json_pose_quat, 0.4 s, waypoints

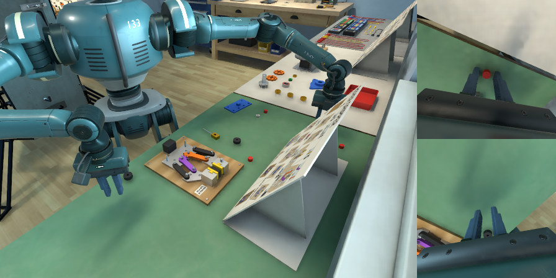R 407 -106 879, 0 0 -100, -21 -98 0, 20. L 352 664 834, 0 0 -100, 78 63 0, 30. Base. Camera 881 -31 1352, -73 30 -61, 40 92 -2
{"right": {"position": [0.407, -0.106, 0.879], "rotation": [0.001, -0.994, 0.107, -0.001], "gripper": 0.020}, "left": {"position": [0.352, 0.664, 0.834], "rotation": [0.001, -0.431, -0.902, -0.002], "gripper": 0.030}, "base": [0.000, 0.000, 0.000]}

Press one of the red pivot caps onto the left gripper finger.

{"right": {"rotation": [-0.002, -0.994, 0.107, 0.000]}, "left": {"position": [0.351, 0.664, 0.835], "rotation": [0.001, -0.433, -0.901, -0.001], "gripper": 0.000}, "base": [0.000, 0.000, 0.001]}
